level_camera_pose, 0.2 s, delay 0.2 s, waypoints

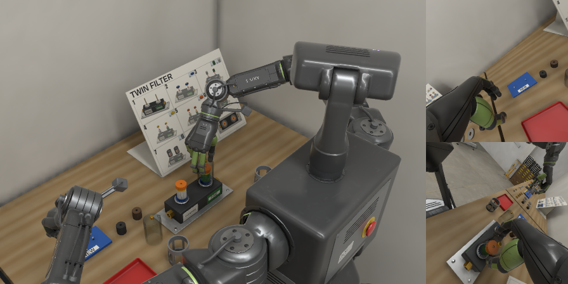R -18 910 1035, 0 100 0, -46 0 -89, 46, tips 16 16 125, 24 78 126, 6 77 126, -10 43 56, -22 41 51. L -311 839 696, -1 100 0, 72 0 -69, 35, tips 15 -22 124, 24 -72 125, 7 -72 126, -10 -40 66, -21 -39 60. Base. Camera 1862, 0 62 78, 100 -1 0
R495727509500600500454500411046t500500500i500500500m500500500r500500500l500500500 L422710424499600500572500431035t500500500i500500500m500500500r500500500l500500500 B500500500

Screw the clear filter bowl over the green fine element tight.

R496727509500600500515500401058t499494500i500505500m500506500r500498506l500498505 L422710424500600500573500431036r500500499l500500499
